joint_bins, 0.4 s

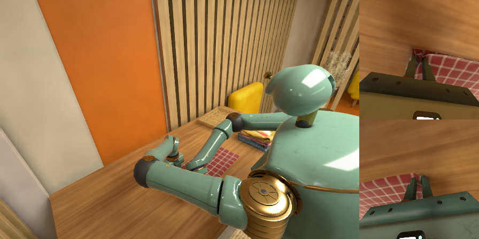R joints 95 -20 -108 77 -130 93 -108, 400 157 774, 16 -5 -99, -1 100 -5, 15. L joints 100 26 -110 83 -112 82 34, 553 141 774, -3 0 -100, 1 -100 0, 17. Torso joints 230. Base. Camera 38 505 1477, 67 -55 -50, -66 -74 -6

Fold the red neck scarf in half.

128 131 128 132 127 127 130 20 128 125 128 127 127 128 130 15 128 128 128 128
